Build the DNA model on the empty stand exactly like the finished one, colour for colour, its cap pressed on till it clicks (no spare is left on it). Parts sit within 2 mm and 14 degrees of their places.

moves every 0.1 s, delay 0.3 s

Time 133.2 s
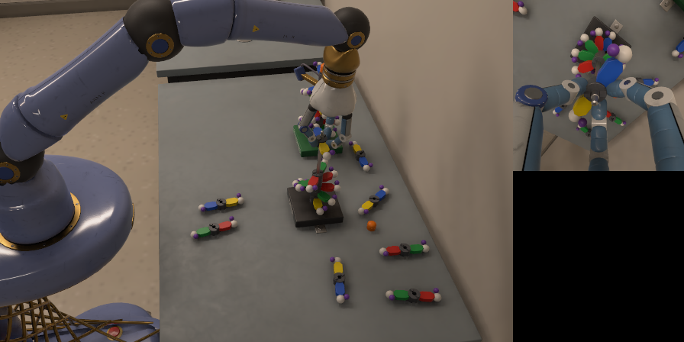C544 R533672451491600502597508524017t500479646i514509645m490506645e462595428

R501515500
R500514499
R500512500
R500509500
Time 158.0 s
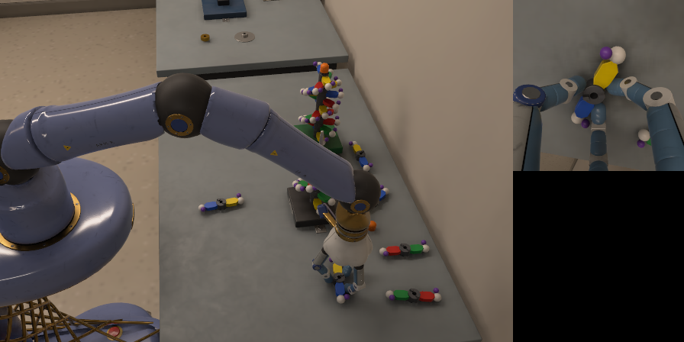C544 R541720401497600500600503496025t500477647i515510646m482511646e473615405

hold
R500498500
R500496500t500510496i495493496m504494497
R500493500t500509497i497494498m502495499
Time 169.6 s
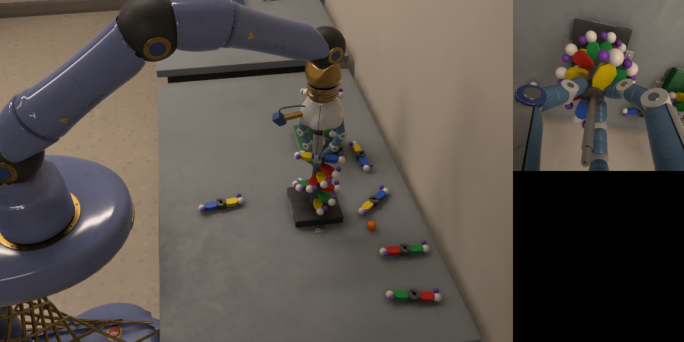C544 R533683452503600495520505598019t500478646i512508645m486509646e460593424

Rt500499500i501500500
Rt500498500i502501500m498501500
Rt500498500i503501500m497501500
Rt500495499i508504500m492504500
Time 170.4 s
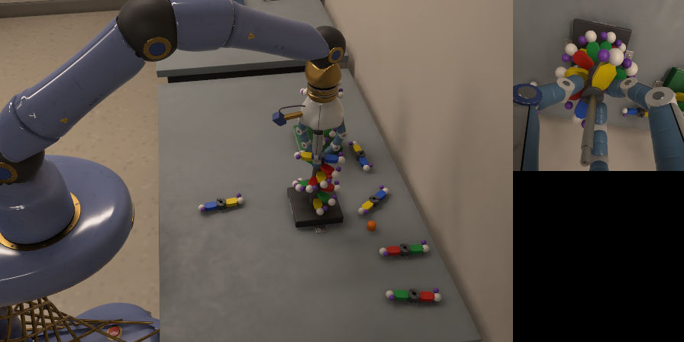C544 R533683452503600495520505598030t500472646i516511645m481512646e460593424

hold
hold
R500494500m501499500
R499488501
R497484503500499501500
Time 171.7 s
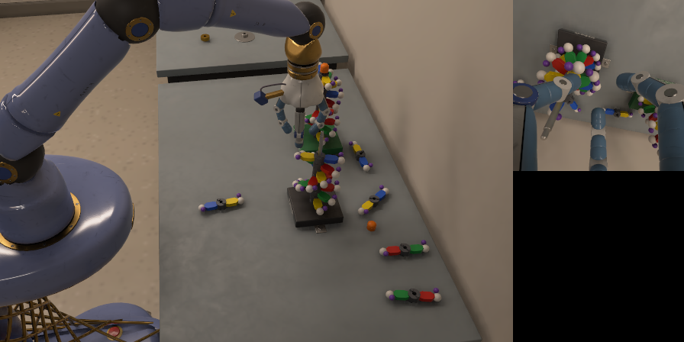C544 R521675461502600496510504599044t500470646i526515647m474515646e454586425

R461522487500491501500
R463525486500491502500
R465529487500492502500
R467531488500493501500
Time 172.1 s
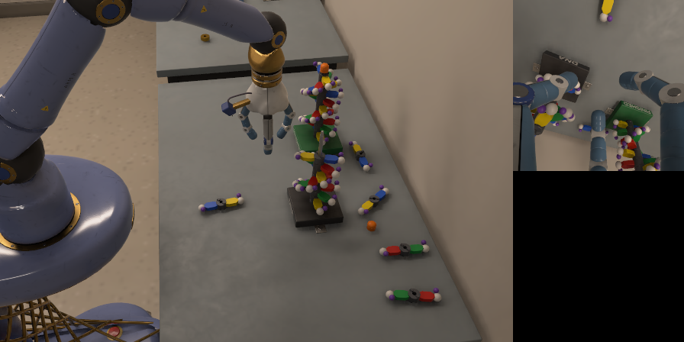C544 R504681461501600497495503600051t500466646i529517647m471517646e446578422

R469532491500492500500
R473531492500493500500
R477530493500495501500
R483529494500496501500
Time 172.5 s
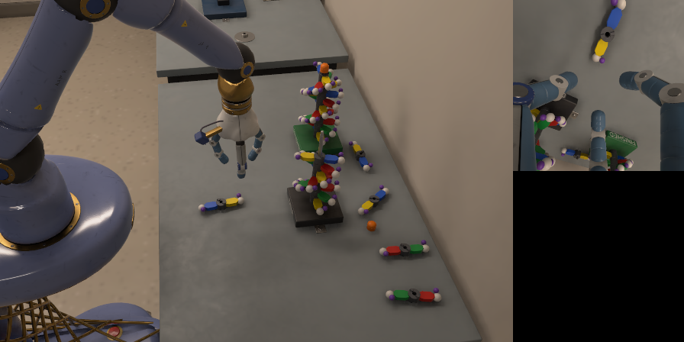C544 R489694455501600497483503598051t500466646i529517647m470517646e442575420

R490528496500497500500
R496526499
R499524500
R500520501
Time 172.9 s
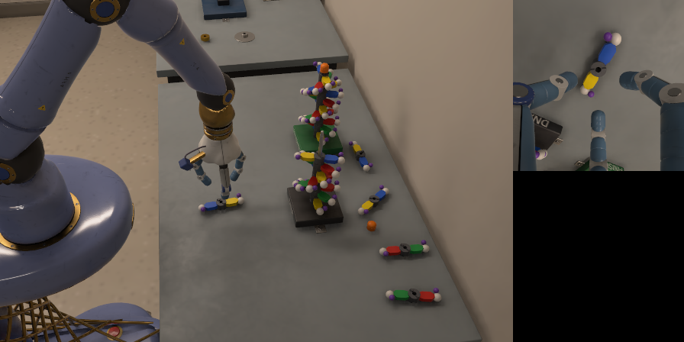C544 R480707453500600497475503597052t500466646i529517647m470517646e444577421

R500516500
R500511500
R500508500
R499504500
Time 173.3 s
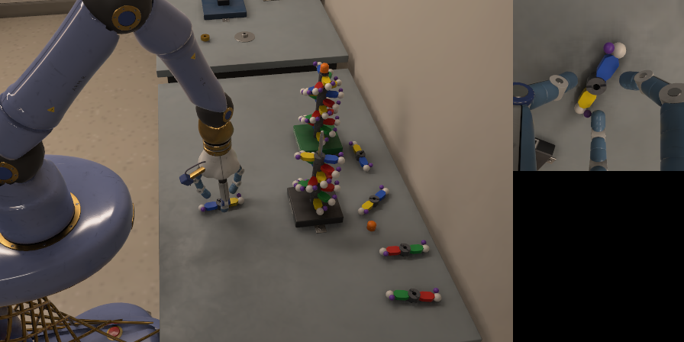C544 R480717453500600498474502597052t500466646i529517647m470517646e450582425

hold
hold
hold
Rt500504500i496497500m504498500
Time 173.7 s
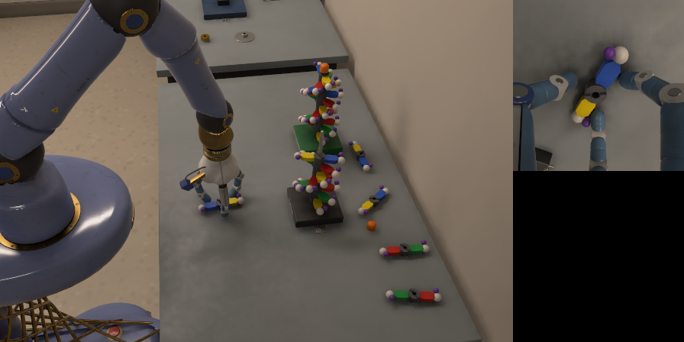C544 R480720453500600497474503597052t500466646i529517647m470517646e452584427

hold
Rt500504500i496497500m504498500
Rt500504500i495497500m504498500
Rt500504500i495498500m504498500
Rt500504500i495498500m504498500
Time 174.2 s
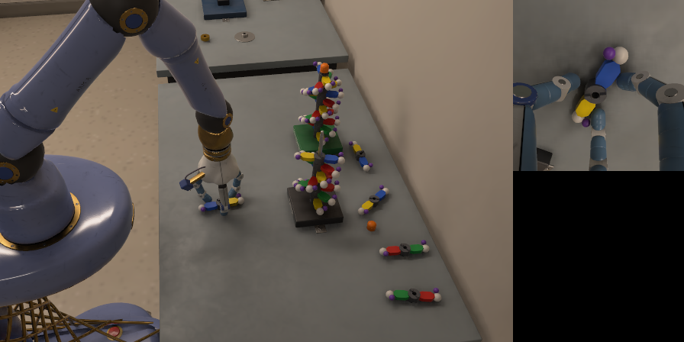C544 R480720453501600497474503597044t500470646i526515647m473515646e452584427

Rt500504500i495497500m504498500
Rt500504500i496497500m504498500
Rt500504500i495497500m504498500
Rt500499500i498498500m504498500
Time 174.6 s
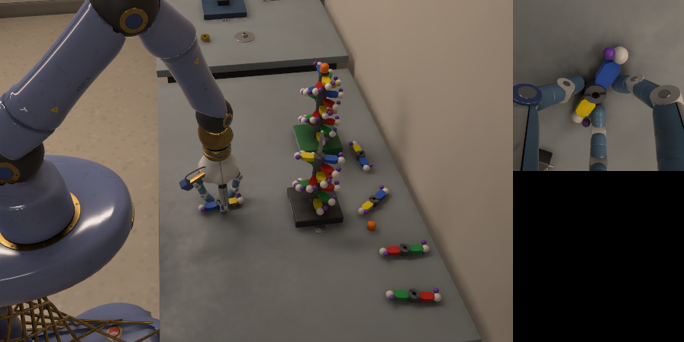C544 R480720453501600498474503597034t500474646i521512647m478513646e452584427

Rt500499500i500500499m504497500
Rm504497500
Rm504497500
Rm505497500
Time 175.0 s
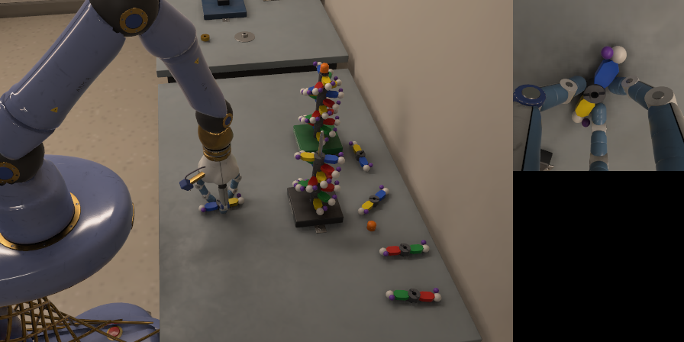C544 R480720453501600497474503597028t500476647i517511647m482511647e452584427

Rt500504499i497498499m503498498
Rt500507498i492495497m506496496
Rt500505498i494496498m504497497
Rt500505498i495497498m504497498
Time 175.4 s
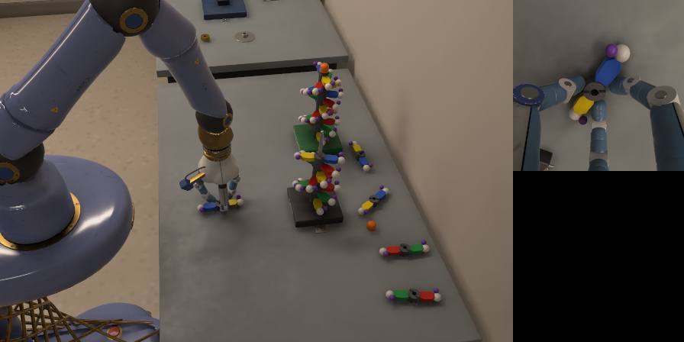C544 R480720453501600498474503597025t500475647i518511646m486509647e452584427

Rt500506498i496496498
R500499500t500508497i494494497m504497498
R500497500i495494497
R500495500i495493497
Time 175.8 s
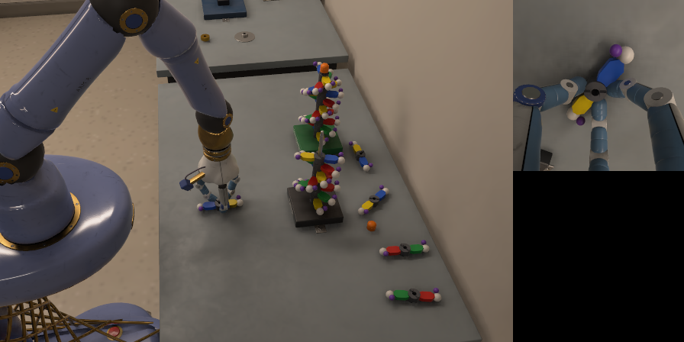C544 R480720453501600498474503597018t500477646i514510645m490507644e452584427

R500493500
R501492500
R501492500
R501492500
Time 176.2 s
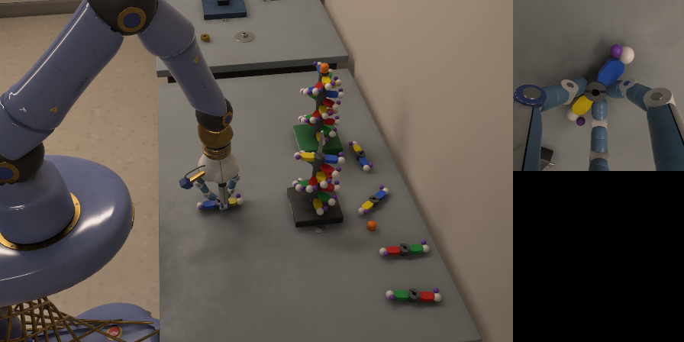C544 R480719453501600498475503597017t500478646i513509645m491507644e452584426

R501492500
R501494500
Rt500508497i496492497m502497499
hold
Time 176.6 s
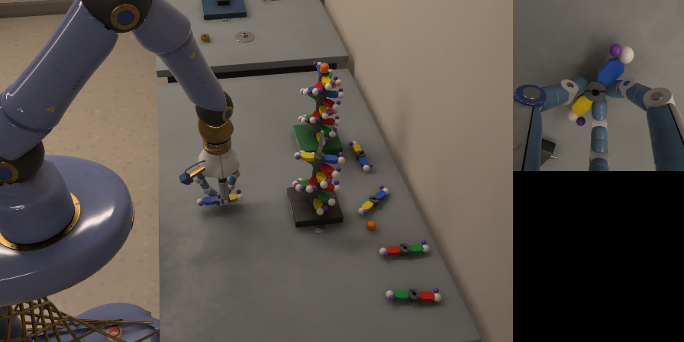C544 R480715453501600498474503597017t500478646i513509645m491507644e450582425

hold
R501495500
R501490500500499500500
R502484500
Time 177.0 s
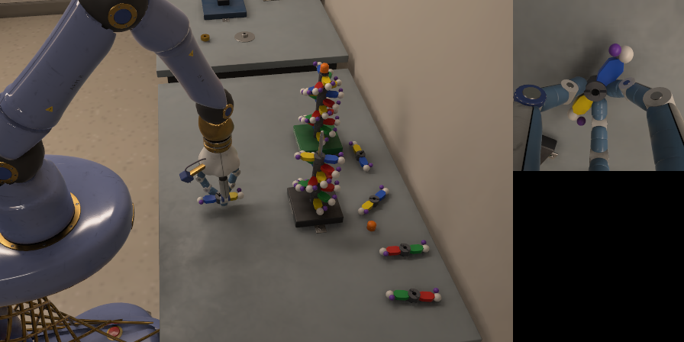C544 R480714453501600497474503597017t500478646i514509645m491507644e449581424

R503480500500498500500
R506474501500497500500
R508470500499497501500m501497499
R512467499499497501500t500509496i495491496m501496499
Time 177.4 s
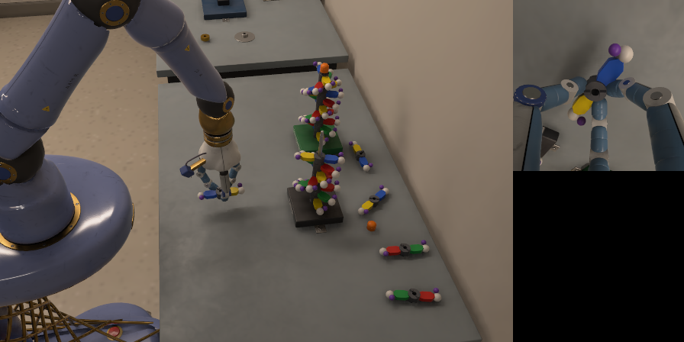C544 R481709453501600498473503596017t500478646i514509645m491507644e447579423

R515464499499496500500t500510496i493491495m503495498
R517463500500495500500t500511495i492490494m504495497
R518463500500495501500t500512495i492489494m505494497
R521466499499495501500m504495497
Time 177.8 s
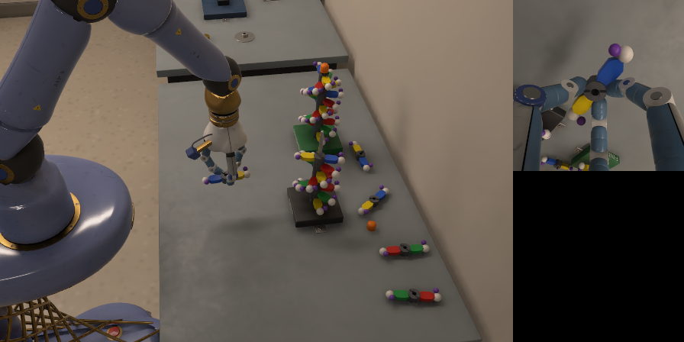C544 R485696453501600497469503595017t500478646i514508645m491506644e441574419

R524468500499494500500t500511495
R525468501499494500500
R525468500499494500500
R527470500499494500500
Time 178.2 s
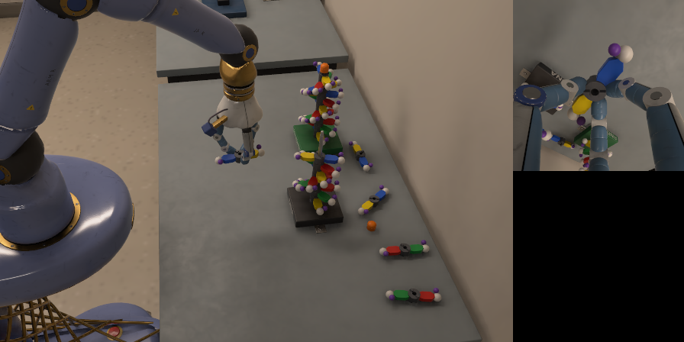C544 R494680453500600496461504592016t500478646i513508645m491506644e437572416

R529473500499495500500
R531475500499495501500m502495498
R531477499499495500500
R532483499499495500500
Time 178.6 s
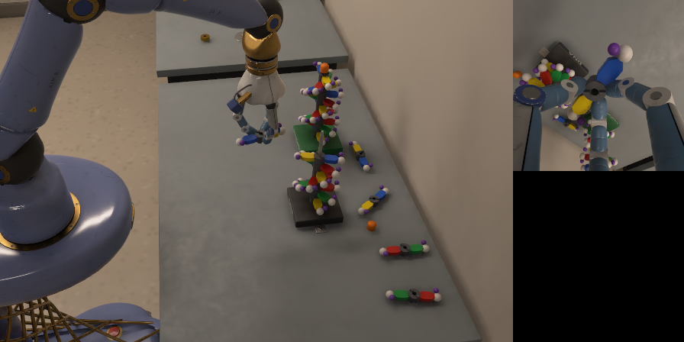C544 R505667453501600495453505588016t500478646i513508645m491506644e439573415

R531490500500496500500
R529497501500497500500
R527501500499498499500
R524502500499498499500
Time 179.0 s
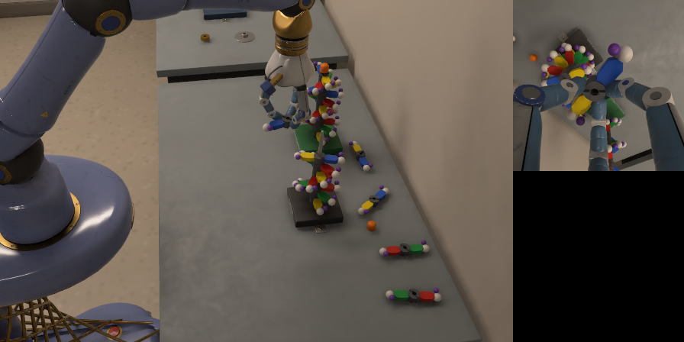C544 R518658453500600494447505585016t500477646i513508645m491505644e447578416

R521503500
R517504500t500512495i494489495m502496499
R513504501
R509505500t500509497i497493498m498498501
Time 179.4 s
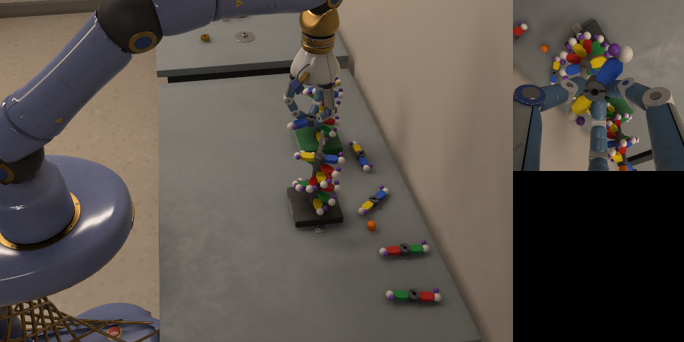C544 R529658453500600493444506583016t500477646i513508645m491505644e456587419

R505505500i497493497m498498500
Rt500510496
Rt500511496
R500499500
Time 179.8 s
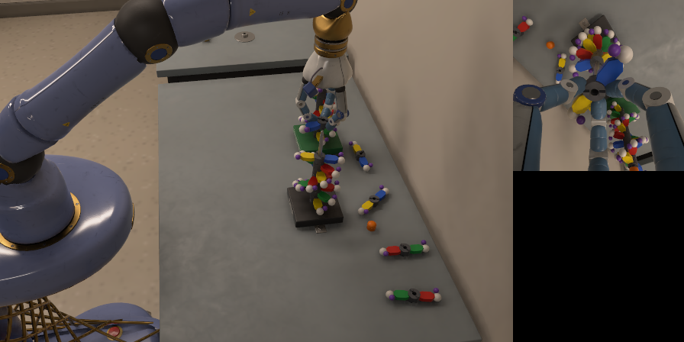C544 R534660453500600493444506583017t500477646i513508645m490506645e460592421

hold
R500500500
R499502500500500498500
R498504500500499497500
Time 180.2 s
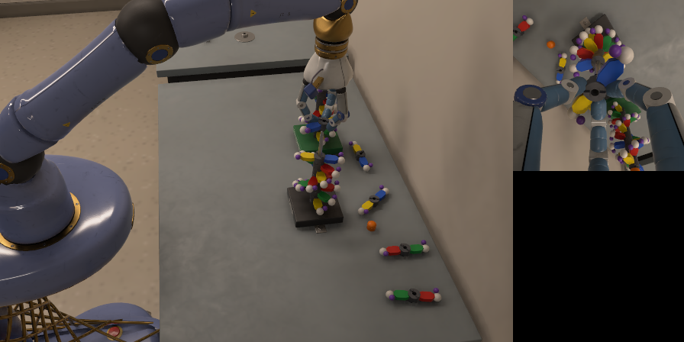C544 R535660453501600493444506583017t500478646i513508645m490506645e461593421

R498505500500499497500
R499506500500500498500
R500506500
R500505500
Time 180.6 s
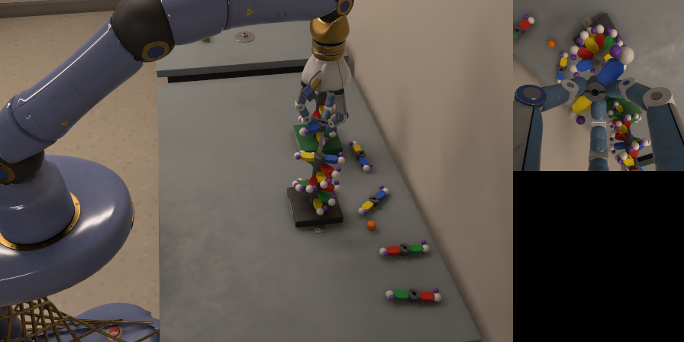C544 R534662453504600493444508582017t500478646i513509645m490506645e460591420

R500506499
R500506499
hold
hold
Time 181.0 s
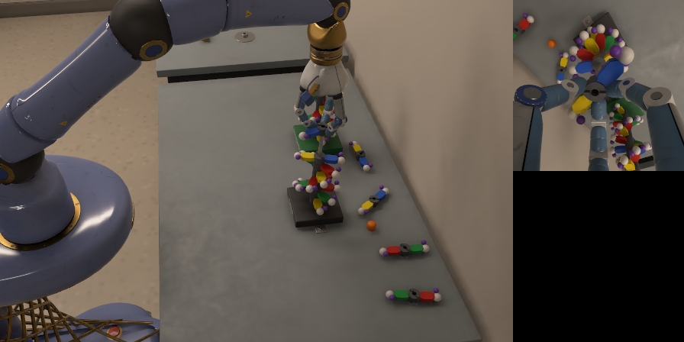C544 R534664453505600493444509582017t500478646i513509645m490506645e459590420

hold
R499500500
R499501499
R500501499
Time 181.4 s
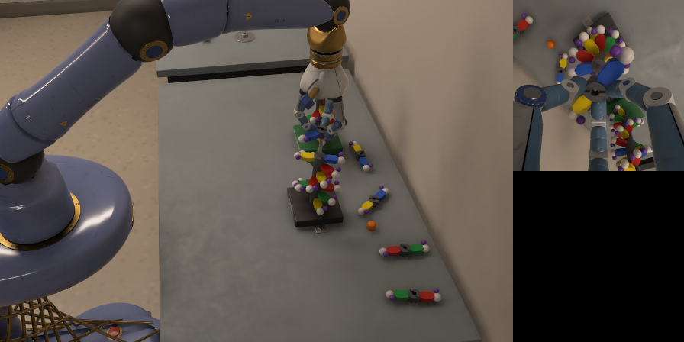C544 R534665453505600493444509582017t500478646i513509645m490506645e459591420

R500501500
R500502500
R500502500
R500502500
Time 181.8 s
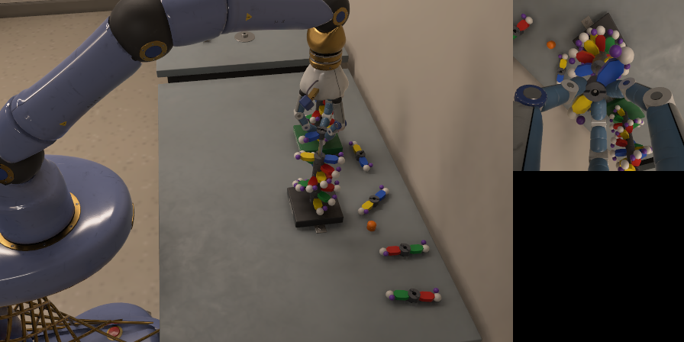C544 R534666453505600493444509582017t500478646i513509645m490506645e459590420

hold
R499501500
hold
hold
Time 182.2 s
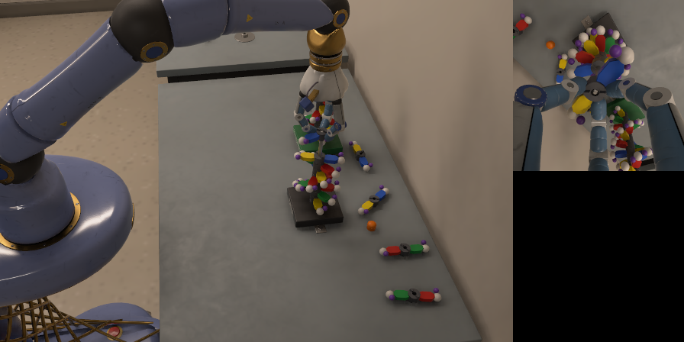C544 R534667453505600493444509582017t500478646i513509645m490506645e459591420

hold
R500502500
R500506500
R500511500
R499513500
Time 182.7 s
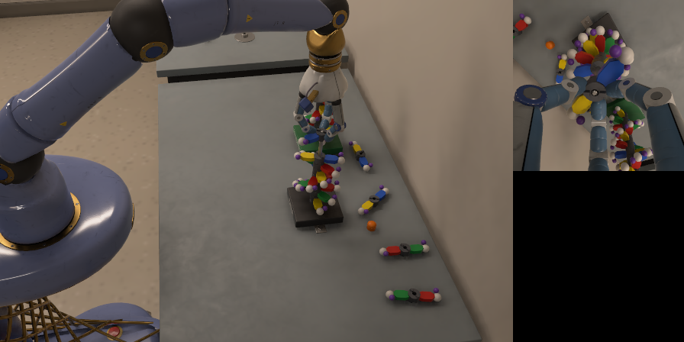C544 R534667453505600493444509582017t500478646i513509645m490506645e459591420

R500513500
R500512501500499500500
R500511500
R500509500
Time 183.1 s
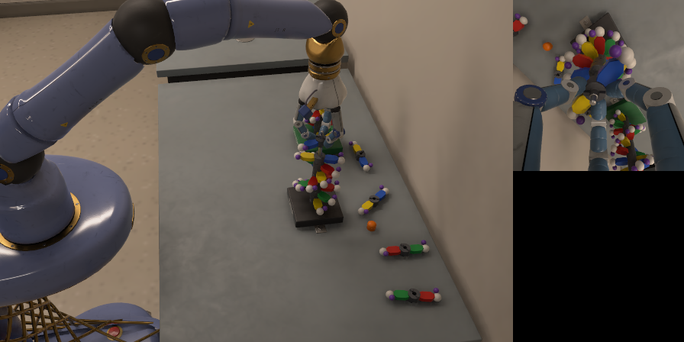C544 R534672453505600493444509582017t500478646i513508645m490506645e460592419

R499508500
R499507500
R499505500
hold
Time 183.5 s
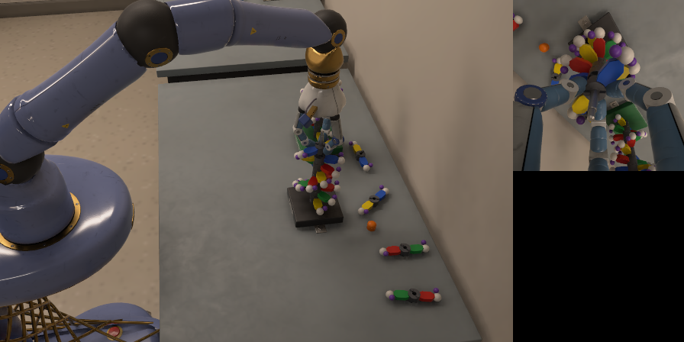C544 R534676453505600493443509582017t500478646i513508645m490506645e461593419

R499501500m501497499
Rt500511495i496491497m502497499
Rt500512494i494490496m504496498
Rt500513494
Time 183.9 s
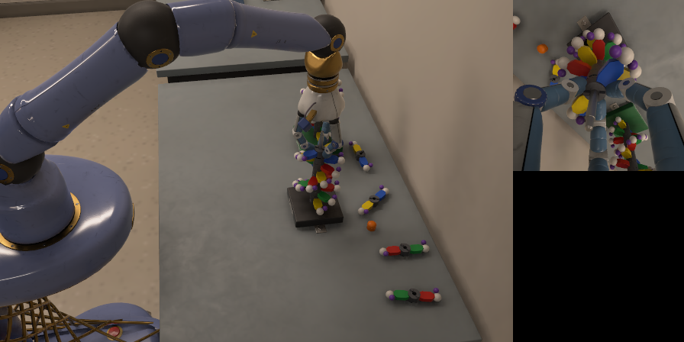C544 R534678453505600493443509582017t500478646i513508645m489506645e461593419

Rt500511495i496491497m502497499
Rt500509496i499493498m499499500
Rt500506497i500495499m498500500
Rt500505498i501496499
Rt500504499i501498500m498500501
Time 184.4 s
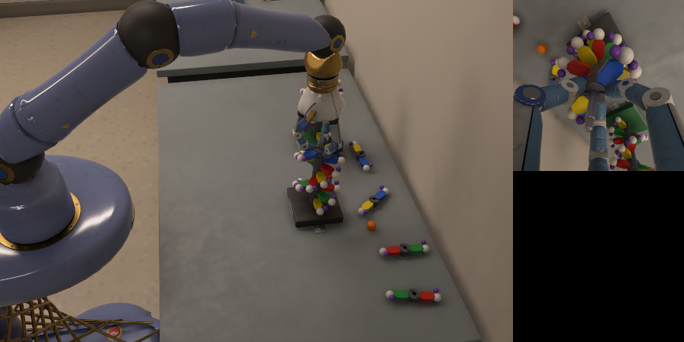C544 R534679453505600493443509582016t500478646i513508645m490506645e461593419

Rt500502500i500499500m500500501
Rt500500499i500500501m501500500
Rt500499500i501500500m500500499
Rt500499500i502501500m498501500
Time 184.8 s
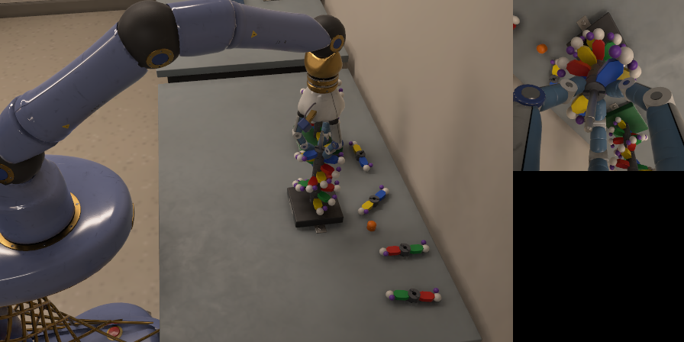C544 R534679453505600493443509582019t500477646i514509645m488506645e461593419

Rt500498500i503501500
Rt500495499i508504500m493504500
Rt500492500i510505501m488507501
Rt500495500m489507501
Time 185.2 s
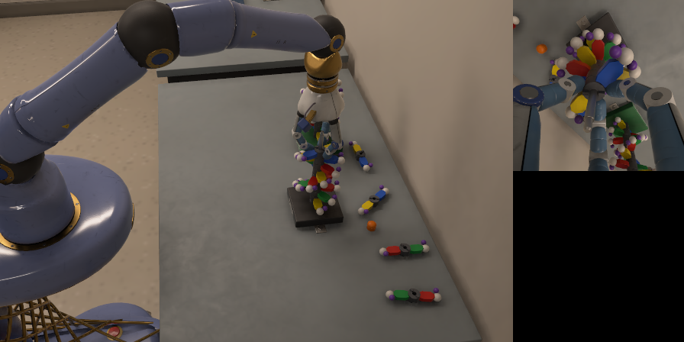C544 R534679453505600493443509582021t500475647i514509645m488507645e461593419

Rt500499500i505502501m492505501
Rt500502500
Ri502501500
hold
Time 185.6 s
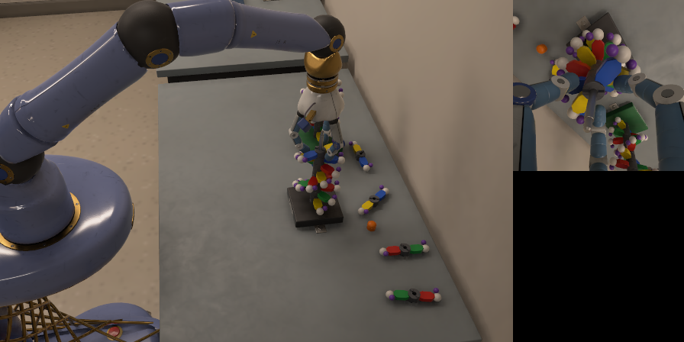C544 R534679453505600493443509582041t500468646i523514646m477513646e461593419

hold
R500494501
R500488501
R500482501
R501477499500501500500
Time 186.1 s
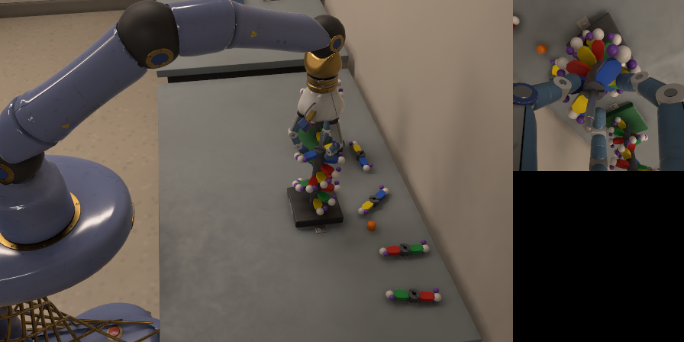C544 R534678453505600493443509582043t500470646i526515646m475515646e461593419

R501472498501502501500
R502469496501503501500
R502472483502507501500
R502479467503512502500
